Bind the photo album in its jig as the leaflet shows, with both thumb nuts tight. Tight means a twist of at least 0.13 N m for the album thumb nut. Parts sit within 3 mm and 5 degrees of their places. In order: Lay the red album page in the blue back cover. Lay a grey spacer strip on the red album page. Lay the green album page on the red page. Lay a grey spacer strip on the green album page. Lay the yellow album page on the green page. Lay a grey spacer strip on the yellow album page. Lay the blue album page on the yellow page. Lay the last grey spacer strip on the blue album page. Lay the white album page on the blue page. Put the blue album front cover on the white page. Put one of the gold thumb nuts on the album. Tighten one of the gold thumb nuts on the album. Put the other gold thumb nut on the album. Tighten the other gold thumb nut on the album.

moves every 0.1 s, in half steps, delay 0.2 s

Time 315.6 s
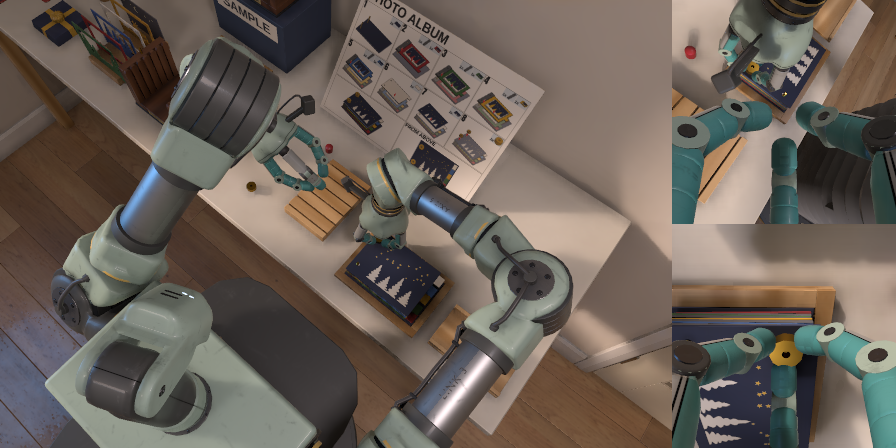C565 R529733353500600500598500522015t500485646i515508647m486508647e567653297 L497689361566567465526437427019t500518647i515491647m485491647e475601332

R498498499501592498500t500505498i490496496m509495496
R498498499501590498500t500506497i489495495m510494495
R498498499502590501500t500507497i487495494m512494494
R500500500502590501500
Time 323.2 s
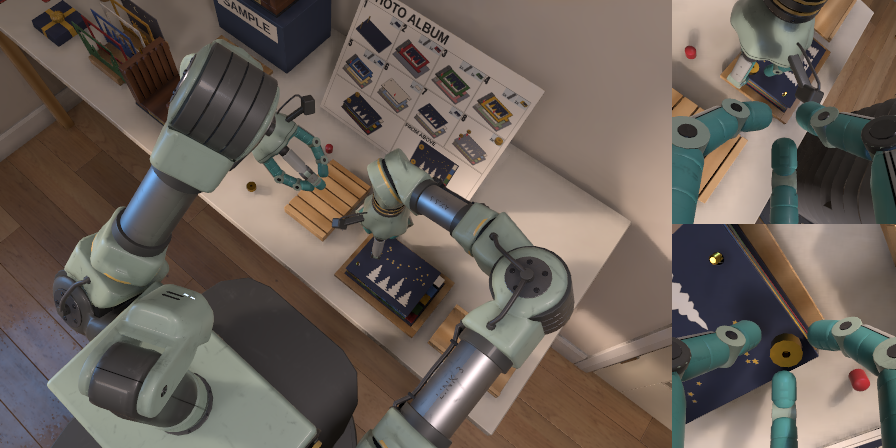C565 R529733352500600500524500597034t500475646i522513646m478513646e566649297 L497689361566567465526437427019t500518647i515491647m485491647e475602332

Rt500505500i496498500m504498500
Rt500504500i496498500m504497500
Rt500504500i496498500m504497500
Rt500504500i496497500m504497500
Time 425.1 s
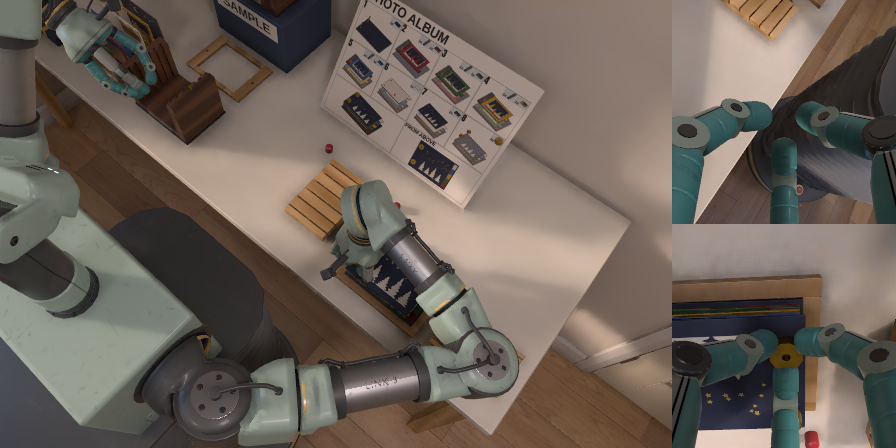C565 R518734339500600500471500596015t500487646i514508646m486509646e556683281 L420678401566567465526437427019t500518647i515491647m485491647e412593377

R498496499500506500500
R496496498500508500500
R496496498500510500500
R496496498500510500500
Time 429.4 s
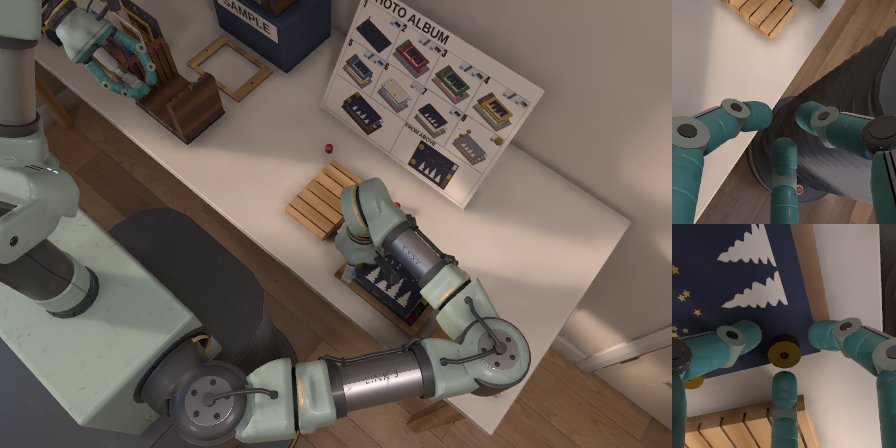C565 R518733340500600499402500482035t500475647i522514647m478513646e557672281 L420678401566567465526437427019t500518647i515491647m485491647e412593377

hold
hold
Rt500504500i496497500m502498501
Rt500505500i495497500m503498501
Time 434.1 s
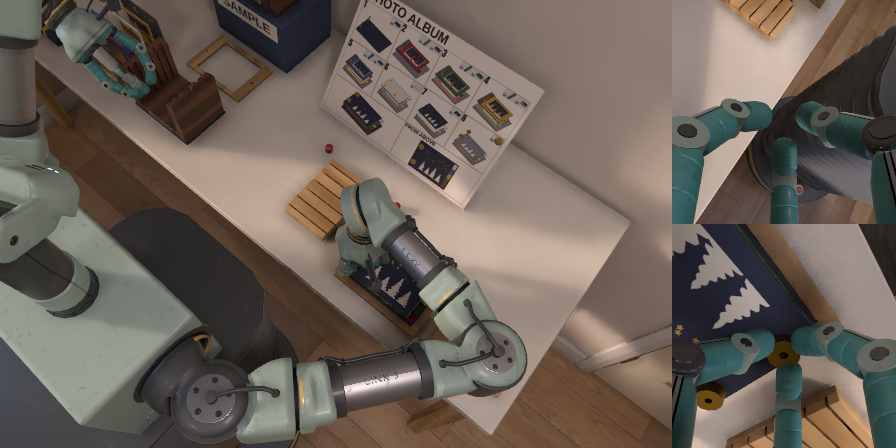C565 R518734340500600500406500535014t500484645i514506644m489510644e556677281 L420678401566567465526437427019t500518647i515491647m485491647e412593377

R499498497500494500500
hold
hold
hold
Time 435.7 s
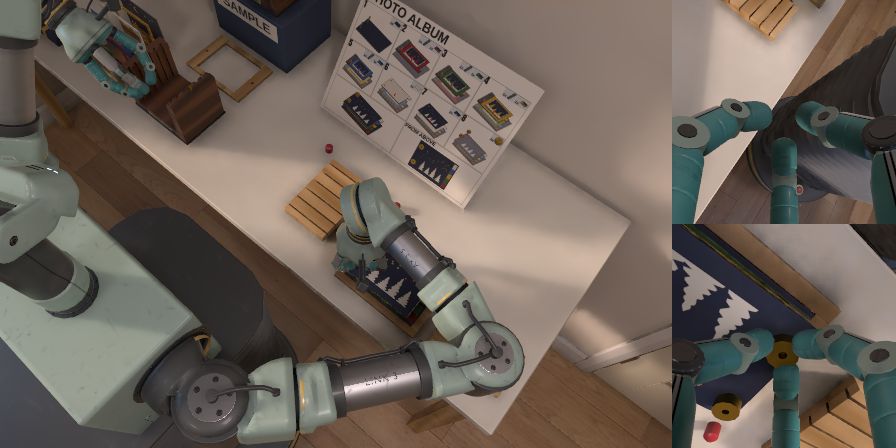C565 R518734340500600499414500551014t500484645i512508644m488508644e556678282 L420678401566567465526437427019t500518647i515491647m485491647e412593377

Rt501521488
Rt501521488m515475484
Rt501521488
Rt501521488
Rt501521488
Rt501521488
Rt501521488i475489484
Rt501521488
Rt501521488
Rt501521488m514475484
Rt501521488
Rt501517491i480492488m510477488
R501496498t501513493i484494491m508483491
Rt501507497i492497496m505493497
R501494498t500501500i499500500m501500500
R501490498t500499500i501501500m499501500
R499486497t500497500i501501500m497500500
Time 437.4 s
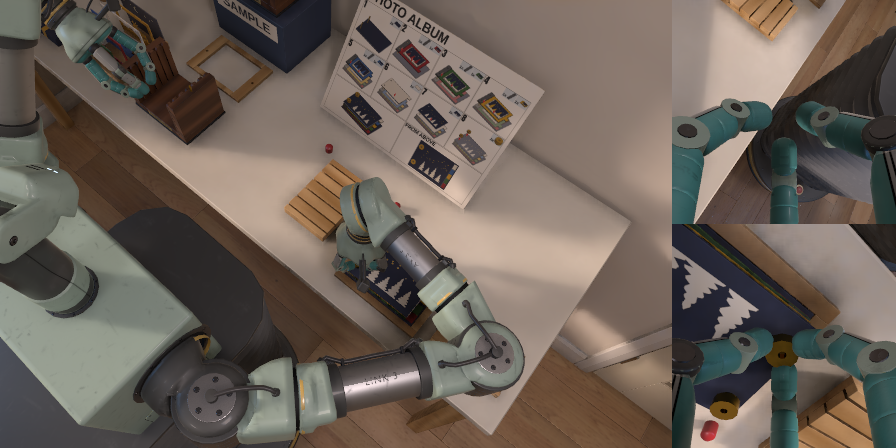C565 R518734340500600499414500550016t500483645i513508645m487509645e556678282 L420678401566567465526437427019t500518647i515491647m485491647e412593377

R498478499t500496499i502502499m496500499
R498472499t500495500i505503500m495501500
R498474499t500495501i506503501m494502501
R498482499i506503501
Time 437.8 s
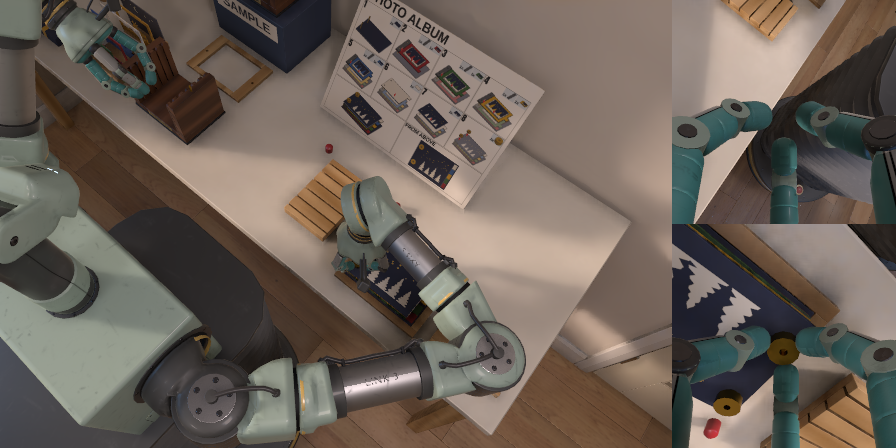C565 R518732340500600499414500551022t500480645i515509645m484510645e556676282 L420678401566567465526437427019t500518647i515491647m485491647e412593377

Rt500497501i504502501
Rm498501501
hold
hold
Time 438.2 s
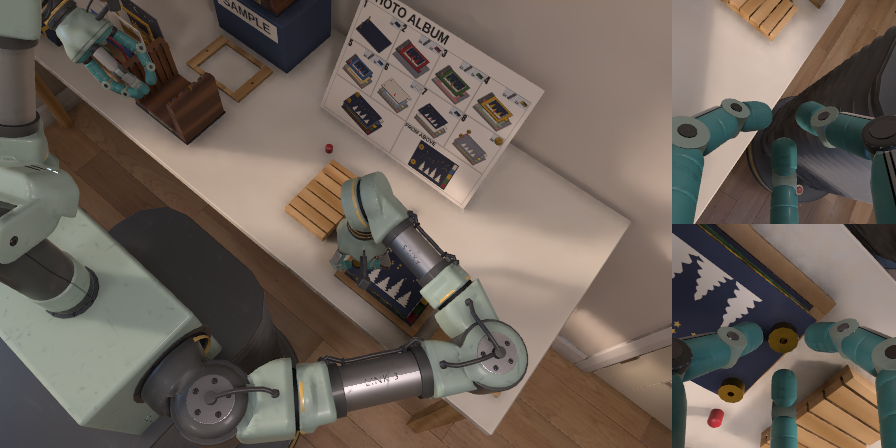C565 R518729340500600499414500551034t500475646i522513646m479512646e556675282 L420678401566567465526437427019t500518647i515491647m485491647e412593377

R500494500500486500500
R503490503500470500500
R506488507500458500500
R509488510500454500500
R512490513502454501500
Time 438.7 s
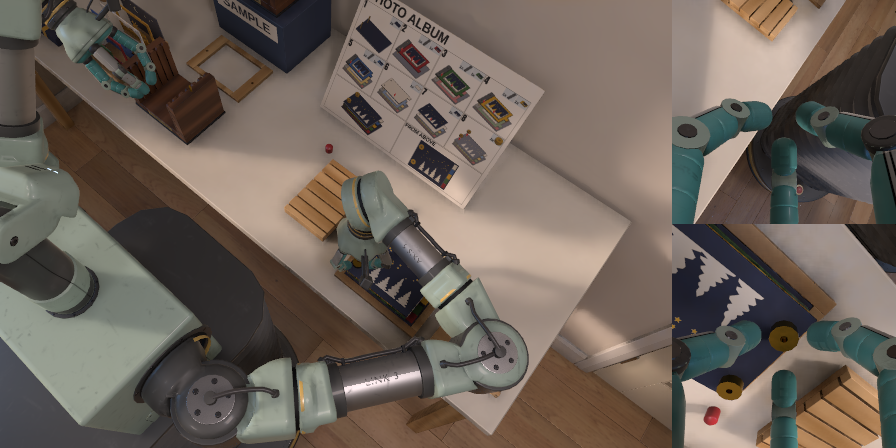C565 R519728340500600499410500543034t500474646i522513646m478512646e556674282 L420678401566567465526437427019t500518647i515491647m485491647e412593377

R515490517502454501500
R518492520502456501500
R521492524501456498500
R522494524501454498500
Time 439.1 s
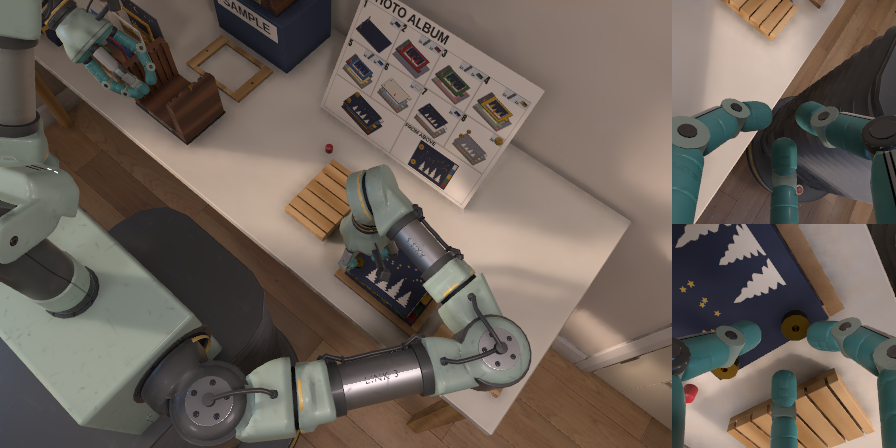C565 R521727343499600499402499518034t500474646i522513646m478512646e556671283 L420678401566567465526437427019t500518647i515491647m485491647e412593377

R522494524501454498500
R522496524500454500500
R521498524500454500500
R519500523500454500500
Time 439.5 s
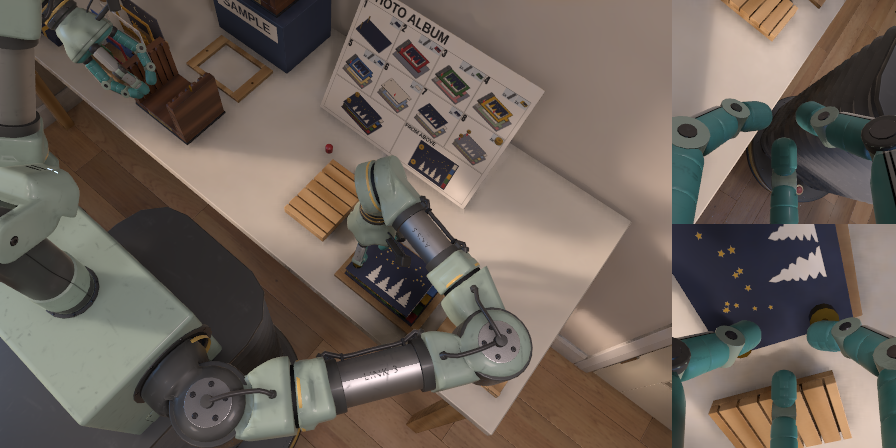C565 R524726347500600500400500493034t500474646i522513646m478512646e556668285 L420678401566567465526437427019t500518647i515491647m485491647e412593377

R518502520502454501500
R516504519502456501500
R515504515502456501500
R511506511501454498500
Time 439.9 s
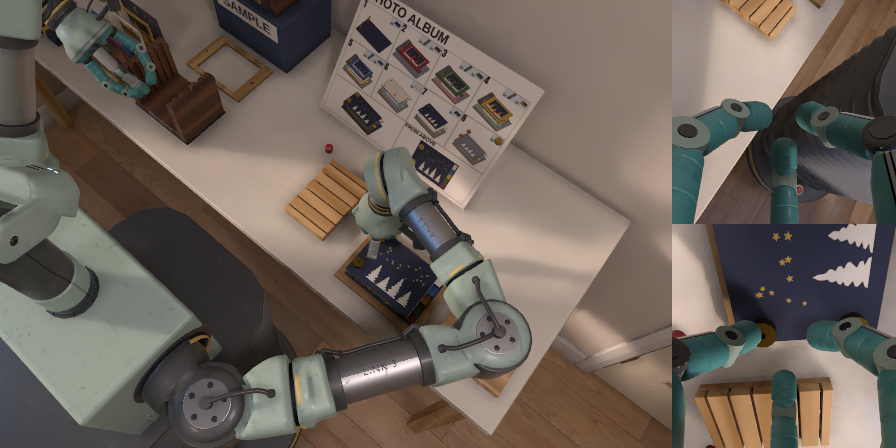C565 R528727351500600500405499467034t500474646i522513646m478512646e555667286 L420678401566567465526437427019t500518647i515491647m485491647e412593377

R508506507501456498500
R502504505501468498500
hold
R498500499
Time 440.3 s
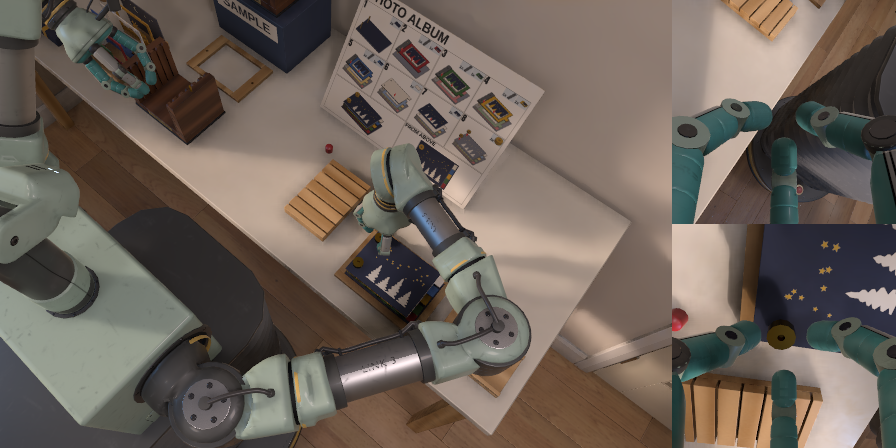C565 R530728353500600500417500445034t500474646i522513646m478512646e555666287 L420678401566567465526437427019t500518647i515491647m485491647e412593377

hold
hold
hold
R499502497
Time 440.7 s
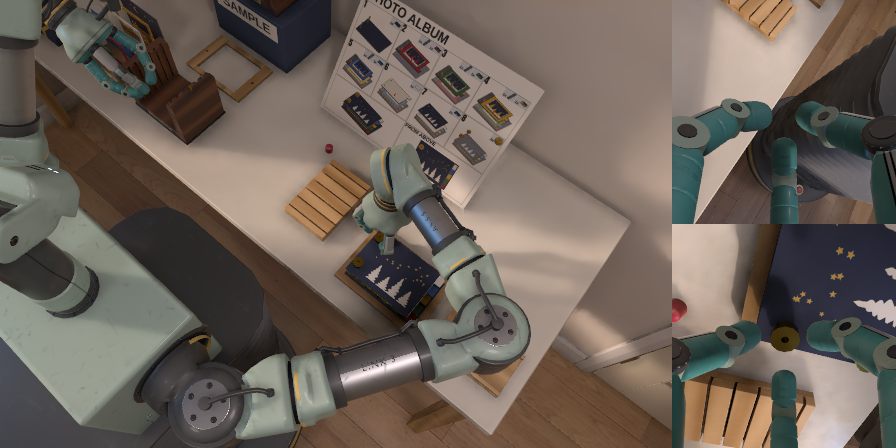C565 R530729353500600500419500441034t500474646i522513646m478512646e555666288 L420678401566567465526437427019t500518647i515491647m485491647e412593377

R499508497
R499512497
R499514497
R499514497
R498512499
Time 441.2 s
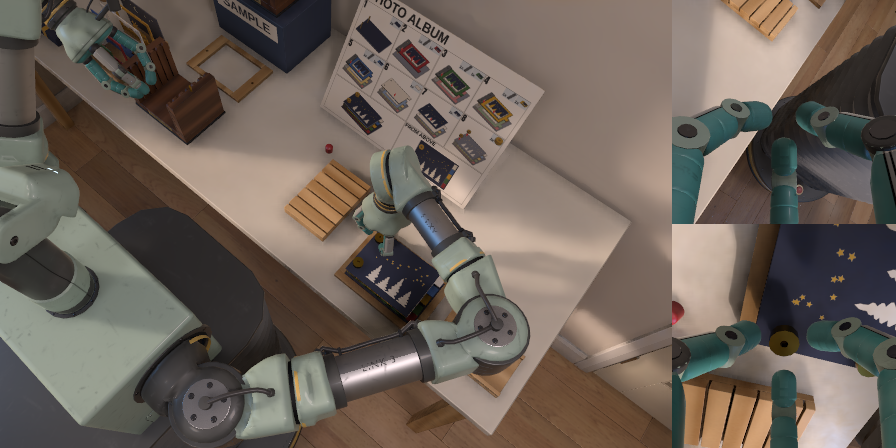C565 R530731353500600500419500441034t500474646i522513646m478512646e555667287 L420678401566567465526437427019t500518647i515491647m485491647e412593377

R498510499
R498506499
hold
R499500497
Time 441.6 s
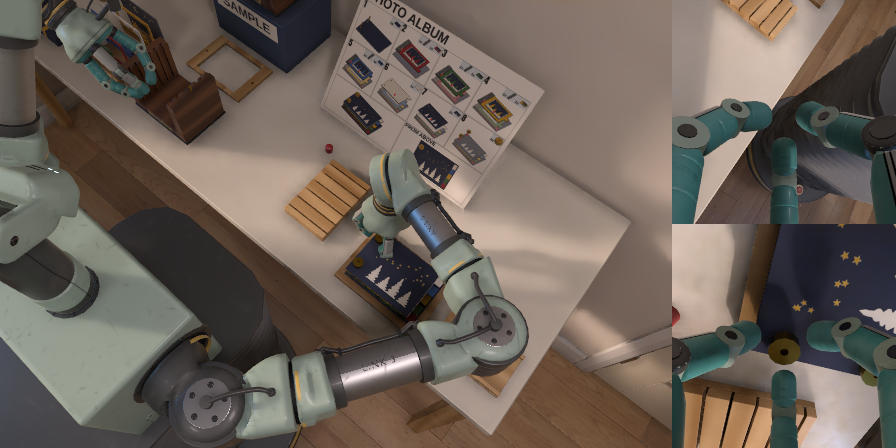C565 R530733353500600500419500441034t500474646i522513646m478512646e555668287 L420678401566567465526437427019t500518647i515491647m485491647e412593377

hold
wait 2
Rt500504500i498498500m503498500
R498500499i497498500m504498500
Rt500504500m504498500
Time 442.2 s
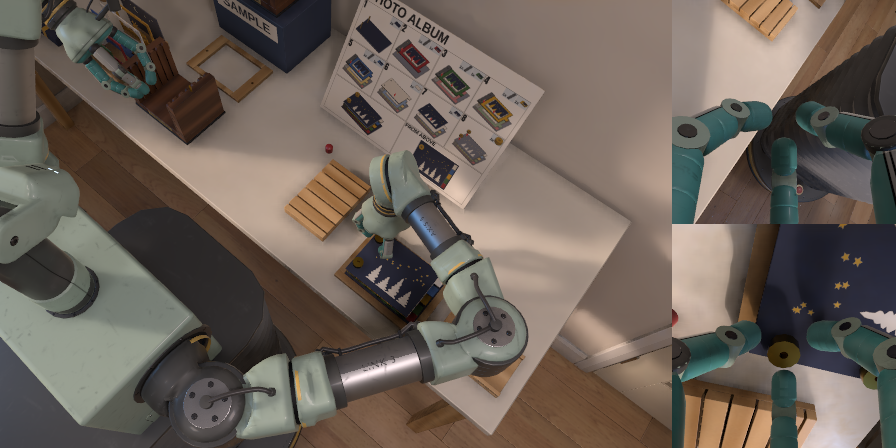C565 R530733353500600500419500441034t500475646i522513646m479512646e555669287 L420678401566567465526437427019t500518647i515491647m485491647e412593377

R498502499t500504500i497498500m504498500
Rt500504500i497498500m504498500
Rt500504500i497498500m504498500
Rt500504500i497498500m504497500
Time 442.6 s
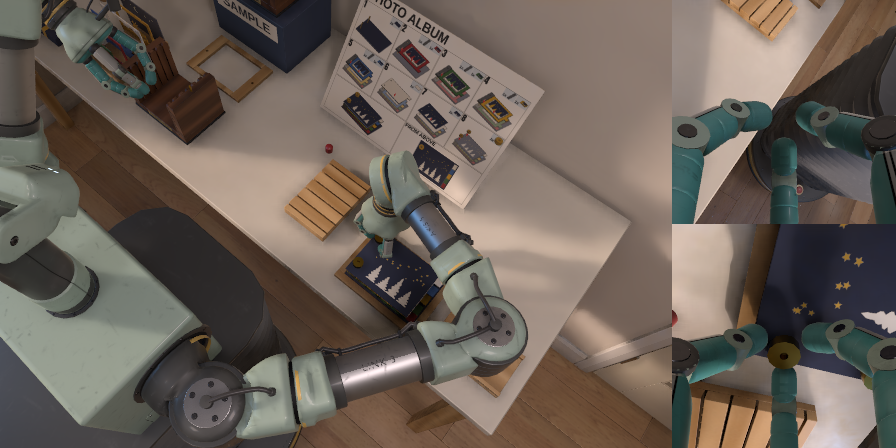C565 R530734353500600500419500441024t500481646i518510646m483510647e555669287 L420678401566567465526437427019t500518647i515491647m485491647e412593377

Rt500504500i496498500m500499500
R499498497t500499500
Rt500501500i500501500m502499499
Rt500509496i490494495m513493494
Rt500516492i483490489m521489488
Rm522488487
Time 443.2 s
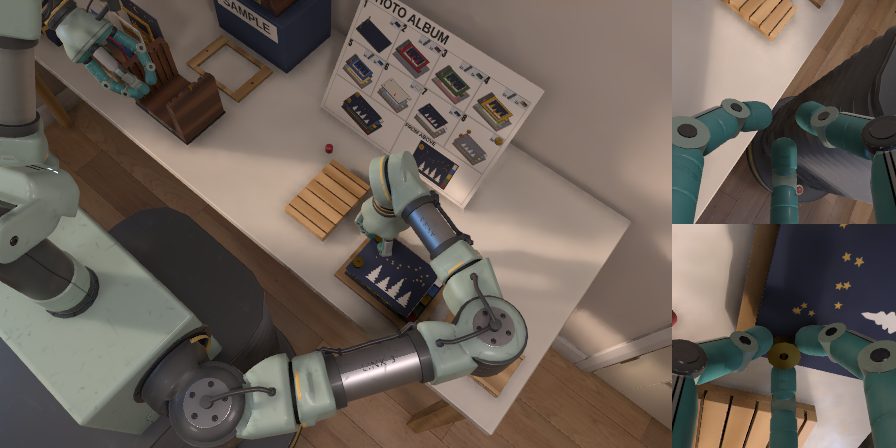C565 R530734353500600500419500441017t500484646i514508646m484509647e555669287 L420678401566567465526437427019t500518647i515491647m485491647e412593377

Rt500517491i481489488m524487485
R499498497500500500500t500518490i478489486m527485482
Rt500521489i475488484m530483479
Rt500523487i473487481m532482476
hold
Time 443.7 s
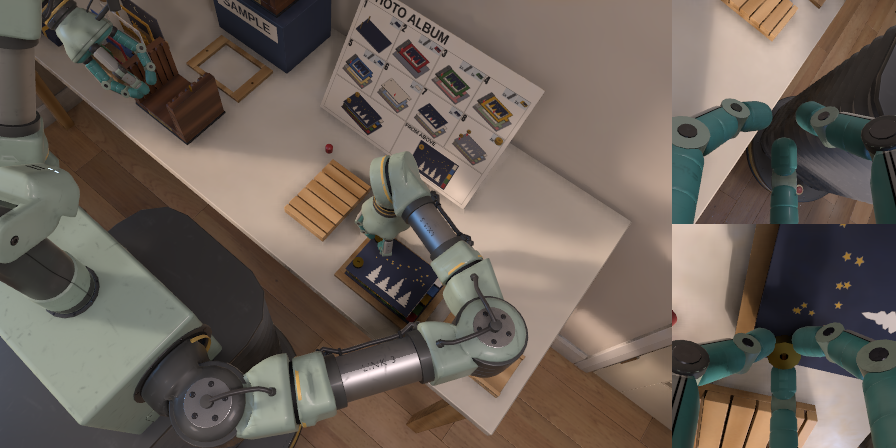C565 R530734353500600500419500441016t500485646i514507645m484509647e555669287 L420678401566567465526437427019t500518647i515491647m485491647e412593377

Rt500522487
Rm532481475
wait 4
Ri473488481
hold
R500498496
hold
Ri473489482m532481476
hold
R499498497
Rt500511494i485494492m518489490
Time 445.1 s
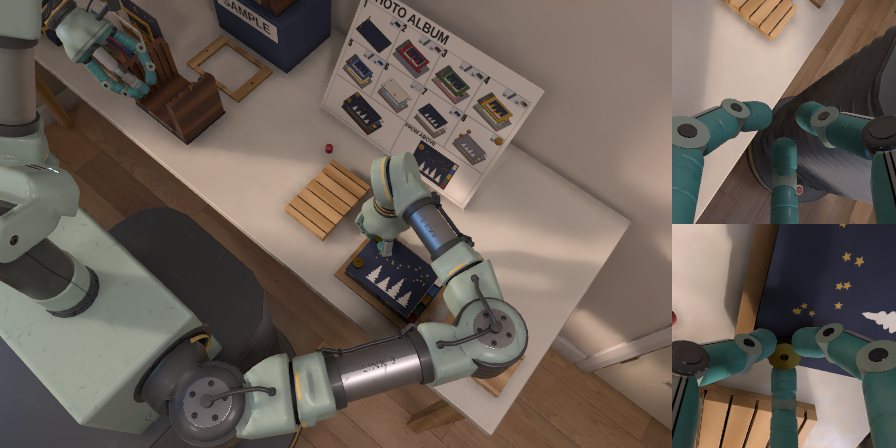C565 R530734353499600500419500441017t500485646i514507645m484509647e555669287 L420678401566567465526437427019t500518647i515491647m485491647e412593377

Rt500499500i500499500m501500500
R499496497t500498500i501501500m499501500
Rt500498500i502501500m497502500
Rt500497500i503502500m496502500
Rt500494500i506503500m495503500
Rt500494500i505503500m497502499
Ri503502501
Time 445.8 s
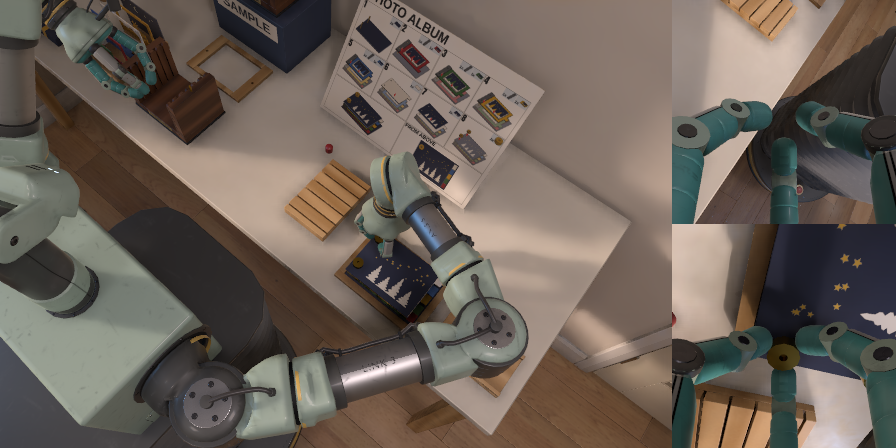C565 R530734353500600500419500441025t500481646i517509646m480511647e555669287 L420678401566567465526437427019t500518647i515491647m485491647e412593377

Ri502502501
Rt500499500
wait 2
R498496499500492500500
R498496499500476500500
R498496499500452500500
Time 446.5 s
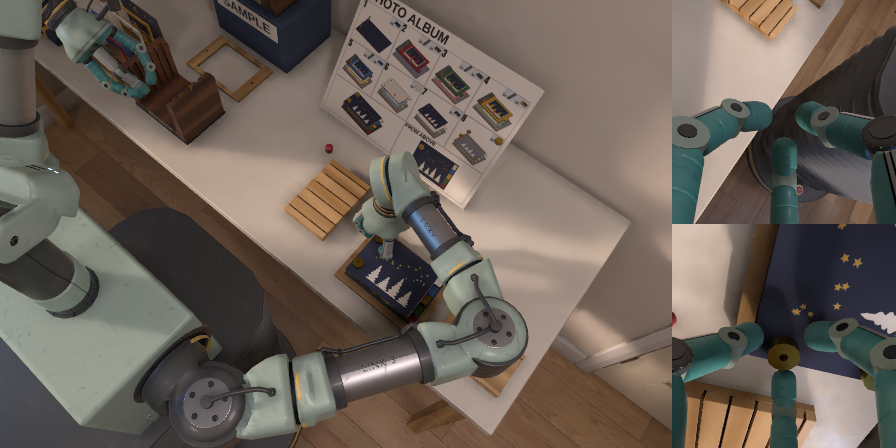C565 R530733353500600500419500441032t500476646i521512646m479512646e555669287 L420678401566567465526437427019t500518647i515491647m485491647e412593377

R498496499500426500500
R498498499500406500500
R500496500500396500500
R498498499500412500500
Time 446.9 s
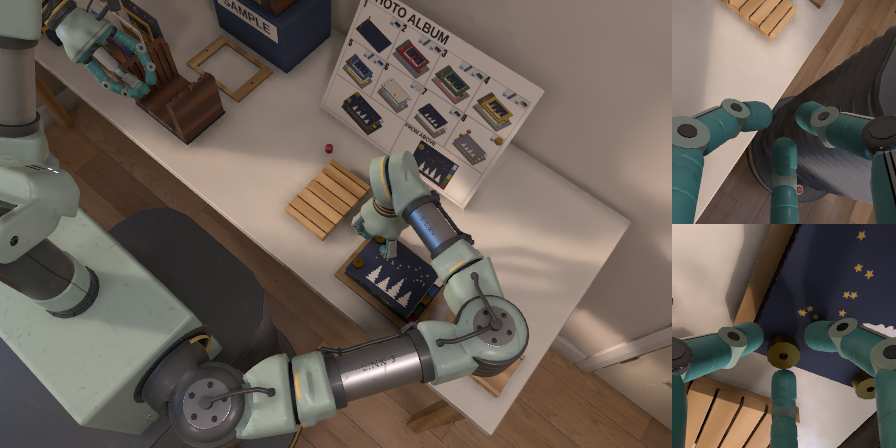C565 R530733353500600500439500421032t500476646i521512646m479512646e555667287 L420678401566567465526437427019t500518647i515491647m485491647e412593377

R499496497500444500500
hold
R499498497500492500500
hold
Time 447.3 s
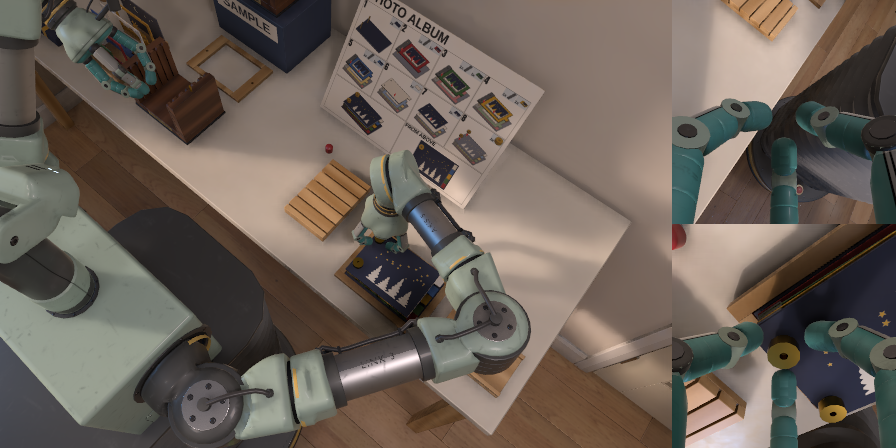C565 R530733353500600500479500402032t500476646i521512646m479512646e555664288 L420678401566567465526437427019t500518647i515491647m485491647e412593377

hold
hold
Rt500503500i497498500m503498500
Rt500504500i496498500m504498500
Ri496498500m504498500
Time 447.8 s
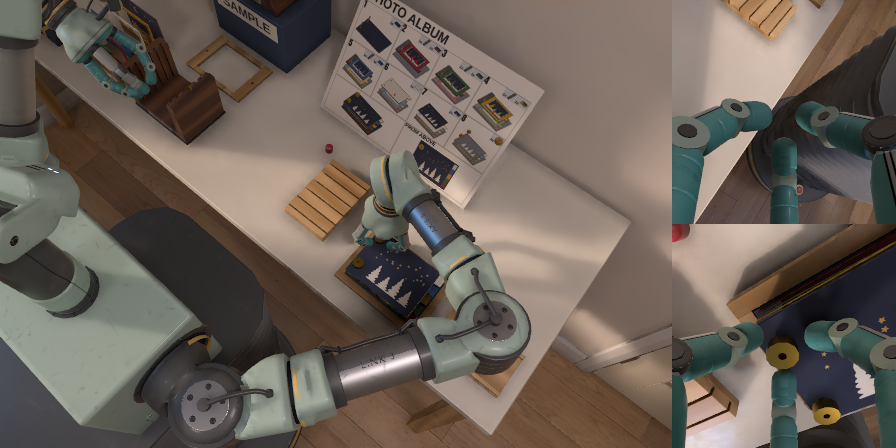C565 R530733353500600500481500402031t500477646i521512647m479512646e555664288 L420678401566567465526437427019t500518647i515491647m485491647e412593377

Rt500500501i499499500m501499500
Rt500506498i491495496m508495496
Rt500502500i499499500m502499500
Rt500506498i492496497m508496497
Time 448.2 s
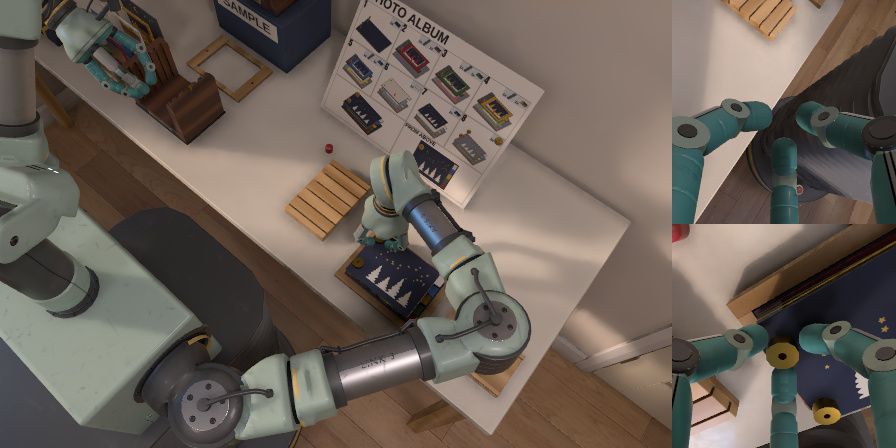C565 R530733353500600500481500402023t500480646i516509646m483510646e555664288 L420678401566567465526437427019t500518647i515491647m485491647e412593377

Rt500509496i488493494m513493494
Rt500511494i485492491m515491491
Rt500516491i479488485m522487485
R498498499t500517491i478488485m523487484
Rt500517491i478488485m523486484
hold
Ri477489485
hold
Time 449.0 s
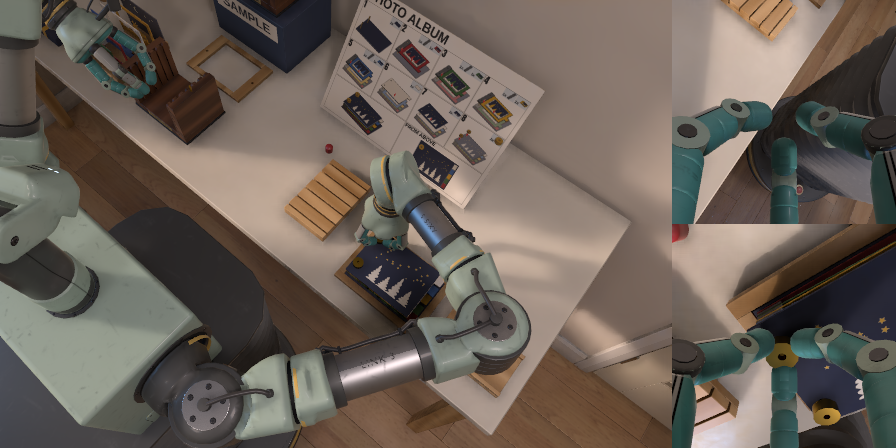C565 R530734353500600500481500402014t500484645i512507644m486508645e555664288 L420678401566567465526437427019t500518647i515491647m485491647e412593377

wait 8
Ri477490485m523485483
hold
R497496501
hold
hold
hold
R498496499500510500500t500518490i476489484m525485482
R498496499500522500500
R498496499500532500500t500519489i475488483m526484481
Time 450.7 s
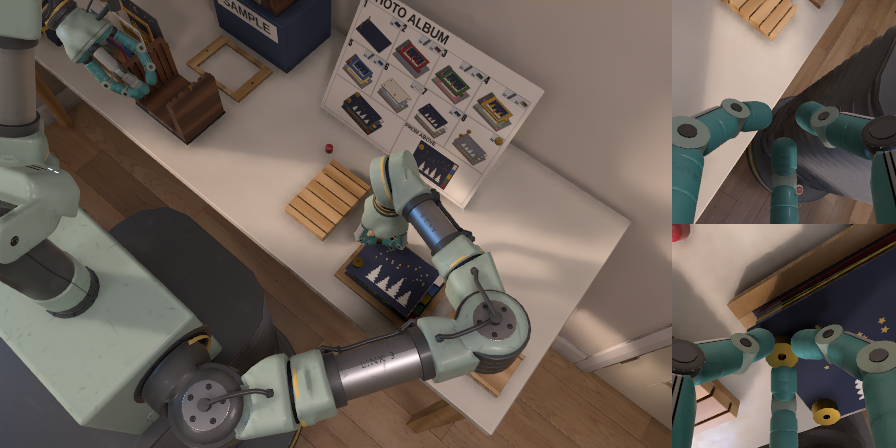C565 R530734353500600500480500402014t500484645i512507644m486508645e555664288 L420678401566567465526437427019t500518647i515491647m485491647e412593377

R499496497500536500500
R499496497501536498500m524483481
R499498497501536498500
R498498499500536500500
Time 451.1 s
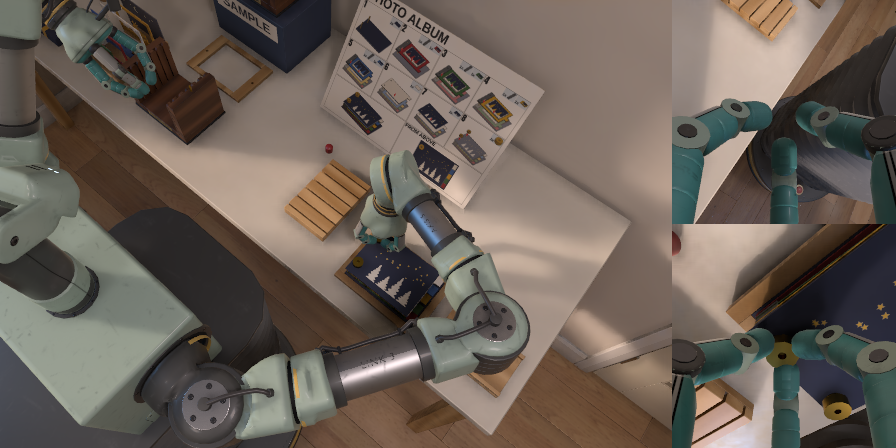C565 R530734353500600500463500407014t500484645i512507644m488509645e555666288 L420678401566567465526437427019t500518647i515491647m485491647e412593377

R498498499500536500500
R501496498500536500500i474489482m520480482
R501496498500534500500
R501496498500530500500
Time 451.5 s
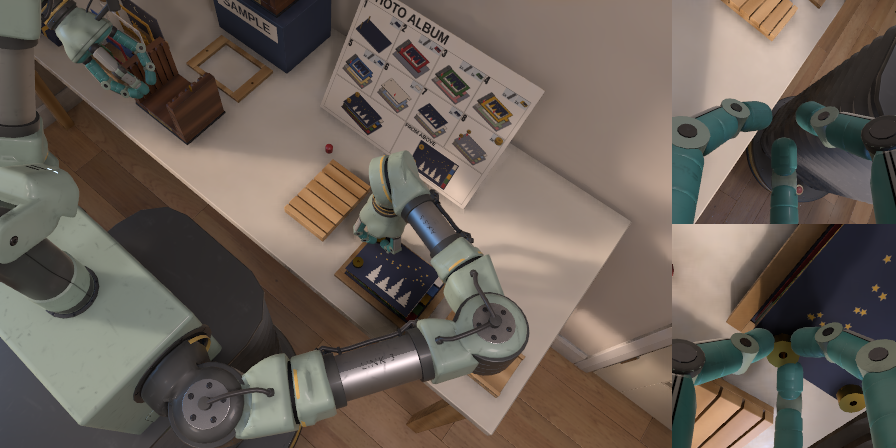C565 R529734353500600500445500416014t500484645i514506645m490511644e555667288 L420678401566567465526437427019t500518647i515491647m485491647e412593377

R501496498500522500500i472491482m518478483
R499498497500494500500m517476483
hold
Ri471493482m516475483
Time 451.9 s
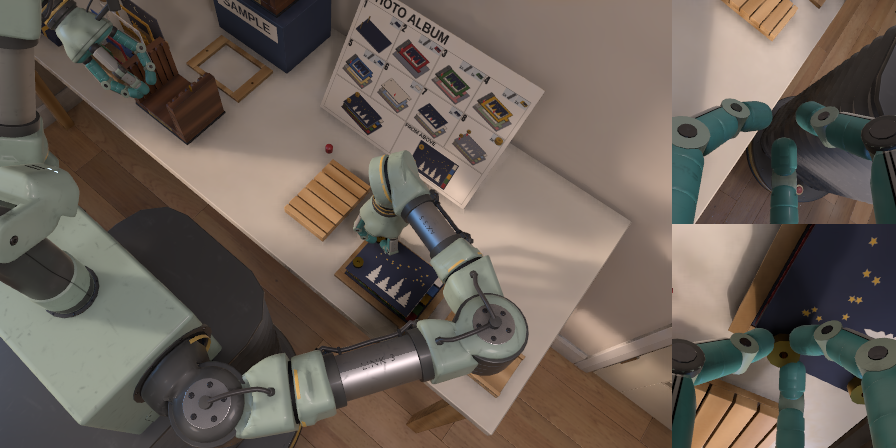C565 R530734353500600500436500423014t500484645i514505644m491512644e555668288 L420678401566567465526437427019t500518647i515491647m485491647e412593377

hold
Rm516475483
Rt501517491i475495485m512476486
Rt501513494i479498490m507478490
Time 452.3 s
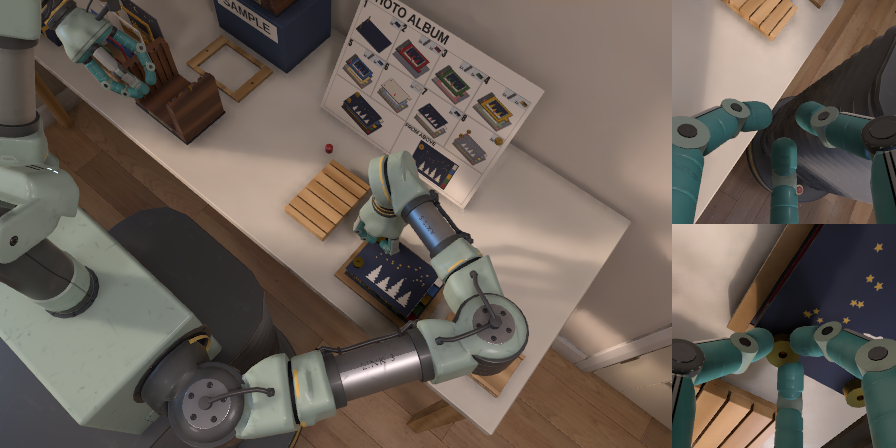C565 R529734353500600500441500419015t500483645i513506645m490510644e555667288 L420678401566567465526437427019t500518647i515491647m485491647e412593377

R500496500t500508496i488497494m505487494
R500494500t500502499i497499499m502497499
R500492500t500500499i501500500m500501500
R500486500t500498500i502501500m499501500
R498478499t500497500i502501500m497501500
R498466499t500495500i504503500m495501500
R497456497t500494500i506504500m493501500 Lt500505500i505497500m495497500
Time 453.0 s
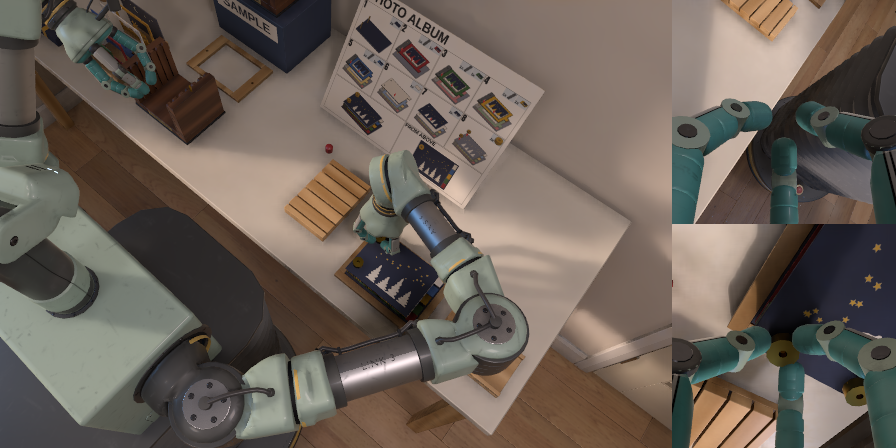C565 R530733353500600500440500420020t500481645i516507645m488513645e555666288 L420678401566567465526437427019t500518647i515491647m485491647e412593377

R500444494t500489501i511508501m487504501 Lt500508500i507496500m493496500
R502436490t500495501i506505501m491502501 Lt500505500i504498500m496498500
R505434483t500489501i511508501m487505501 Lt500510500i509495500m491495500
R510434476t500495501i505504501m493502501 Lt500504500i504498500m496497500
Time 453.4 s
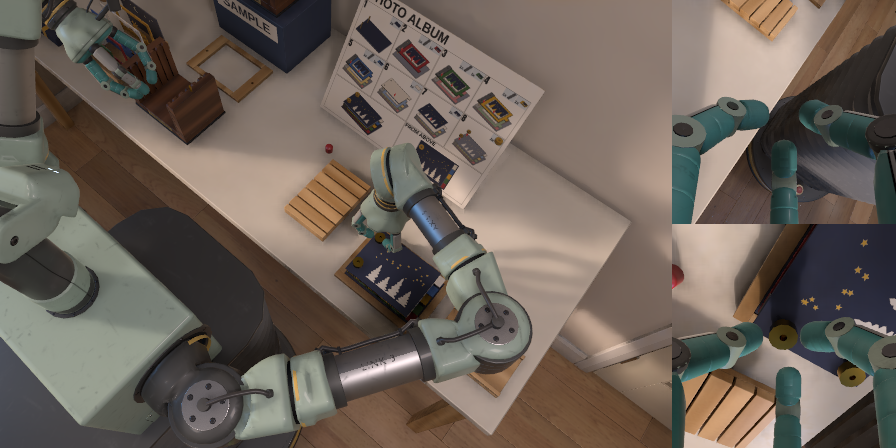C565 R530726353500600500440500420037t500472646i523512646m479515645e555662287 L420678401566567465526437427030t500523647i520489647m480489647e412593377

R515436469t500487500i511507500m488506500 Lt500511500i510494500m490494500
R517438464t500496500i504503500m496502500 Lt500503500i503498500m497498500
R521440459t500489500i510506500m490505500 Lt500510500i509494500m491495500
R523442455t500496500i504503500m496502500 Lt500503500i503498500m497498500
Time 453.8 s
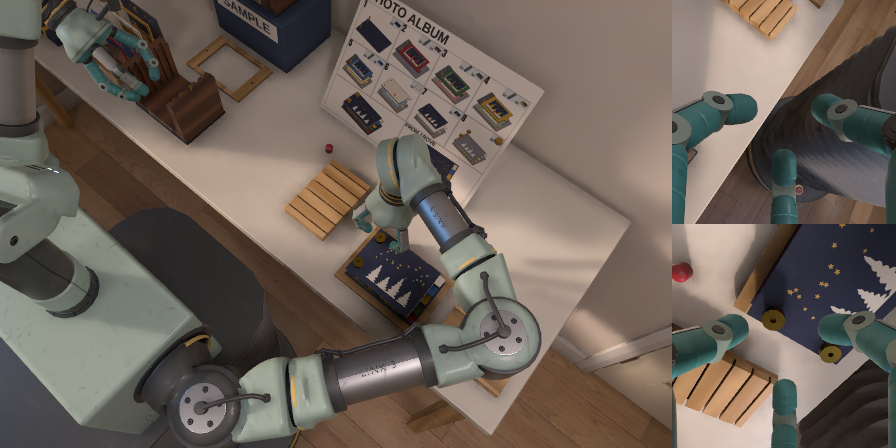C565 R532715349500600500440500420059t500462647i532518646m468519646e555656282 L420678401566567465526437427047t500532647i527485647m473484647e412593377

R526444452t500489500i510506500m489506500 Lt500511500i510494500m490494500
R528448449t500496500i504502500m496502500 Lt500503500i503498500m497498500
R529454445t500489500i510506500m490506500 Lt500511500i510495500m490495500
R529458445t500496500i504502500m496502500 Lt500503500i503498500m497498500
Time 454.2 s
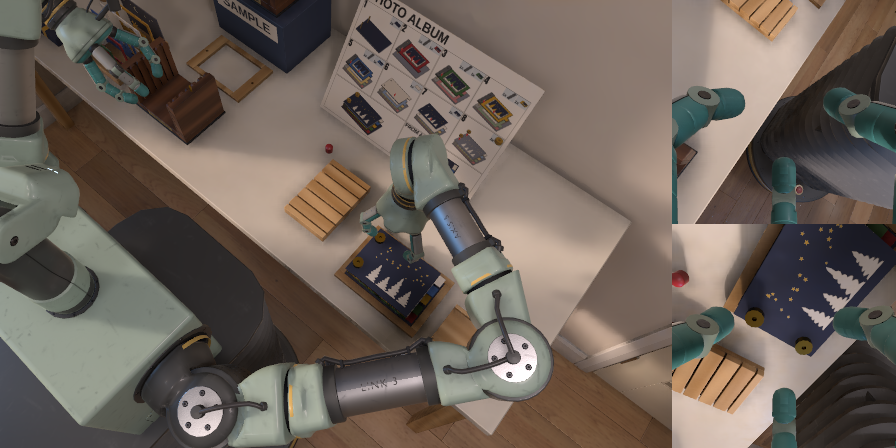C565 R536706342500600500440500420077t500453647i540523647m460523646e555651273 L420678401566567465526437427063t500540647i534480647m466480647e412593377

R529462445t500489500i510506500m490506500 Lt500511500i510494500m490494500
R530466448t500496500i504502500m496502500 Lt500503500i503498500m496498500
R529470449t500489500i510506500m490506500 Lt500511500i510494500m490494500
R527474450t500484500i514508500m485508500 Lt500516500i514492500m486492500
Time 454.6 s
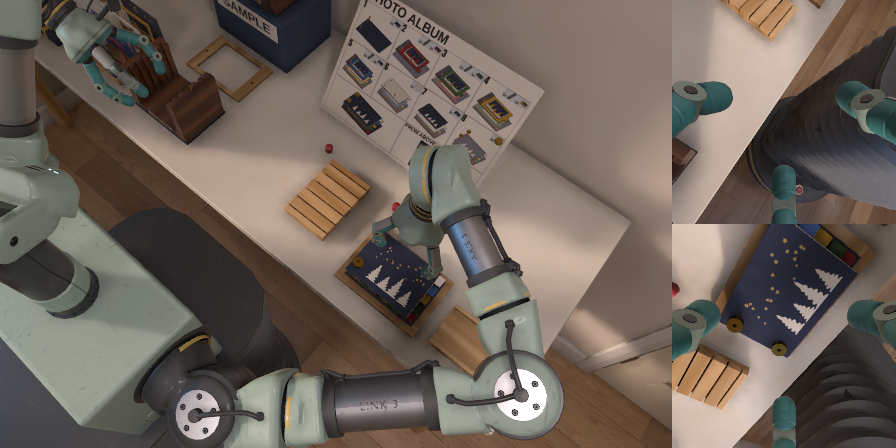C565 R541700333500600500440500420095t500444647i548528647m452528647e555648263 L420678401566567465526437427080t500549647i541476647m459476647e412593377

R526480452t500476499i521512500m479512500 Lt500524500i521488500m480488500
R523484460 Lt500523500i523487499m477487499
R515490474t500491499
Rt500498500 Lt500509499
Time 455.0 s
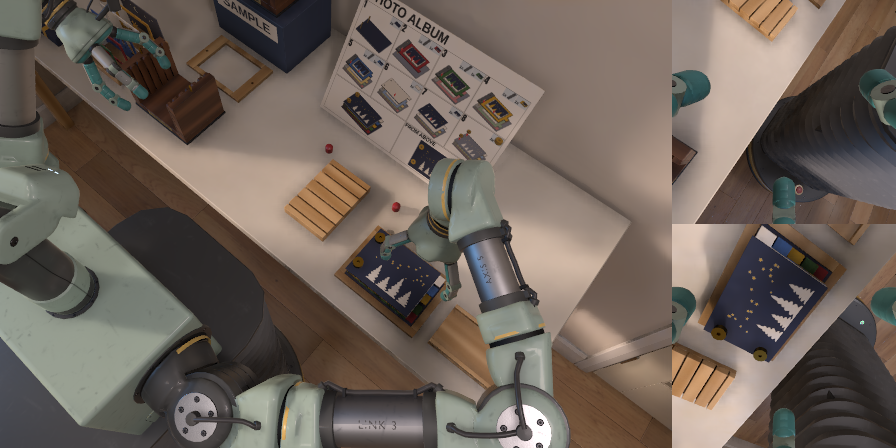C565 R546696325500600500440500420137t500423647i566538647m433538647e554647255 L420678401566567465526437427120t500569648i559466648m442466648e412593377

Lt500505499
Lt500502499
hold
hold
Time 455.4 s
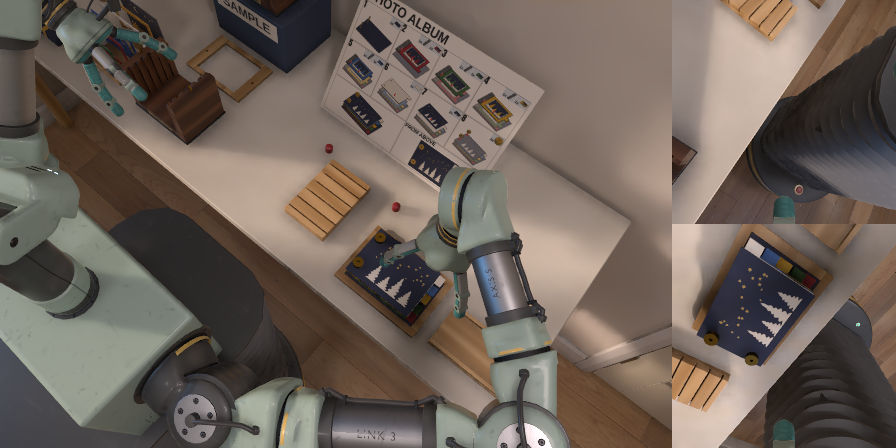C565 R547696323500600500440500420142t500418646i571541647m429541647e554647254 L420678401566567465526437427142t500582647i571459646m429459646e412593377

hold
hold
L496498500
hold
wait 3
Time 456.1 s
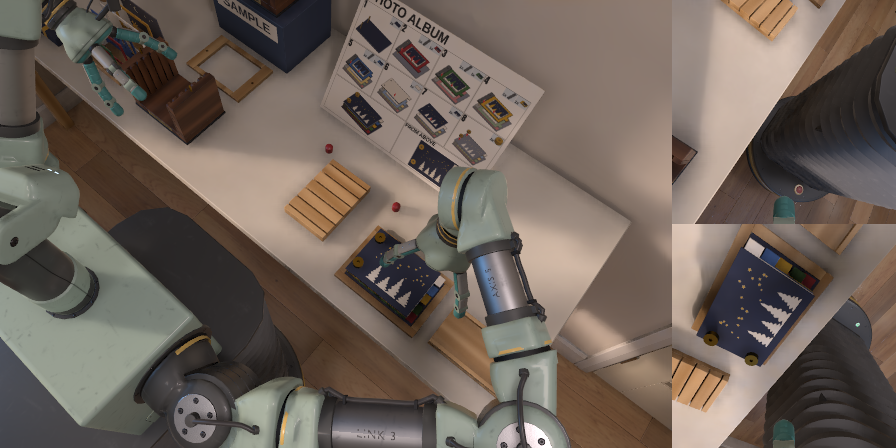C565 R547696323500600500440500420142t500418646i571541647m429541647e554647254 L420678401566567465526437427142t500582646i571459646m429459646e411593377

hold
hold
hold
hold
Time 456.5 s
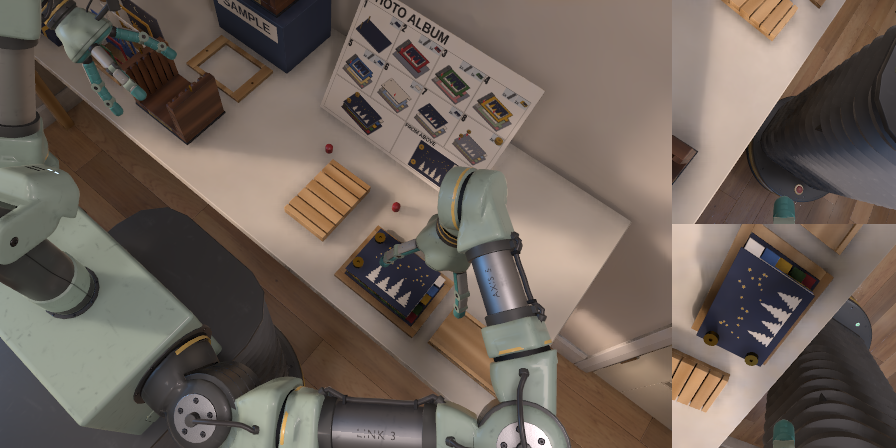C565 R547696323500600500440500420142t500418646i571541647m429541647e554647254 L420678401566567465526437427142t500582646i571459646m429459646e411593377

hold
hold
hold
hold
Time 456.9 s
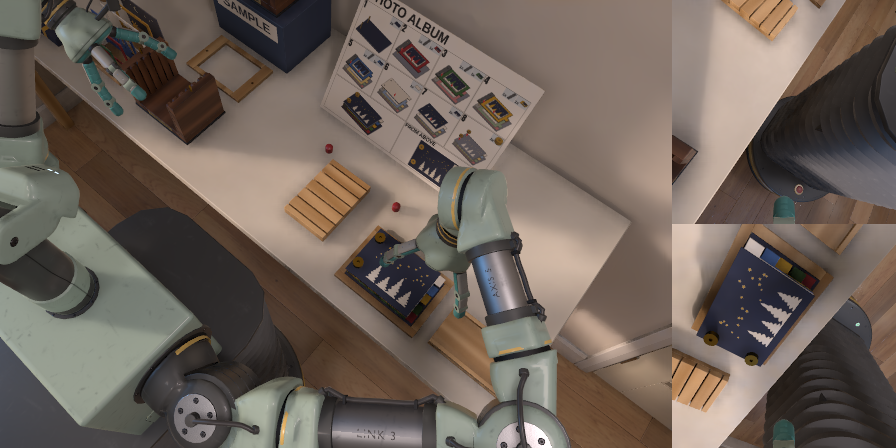C565 R547696323500600500440500420142t500418646i571541647m429541647e554647254 L420678401566567465526437427142t500582646i571459646m429459646e411593377

done
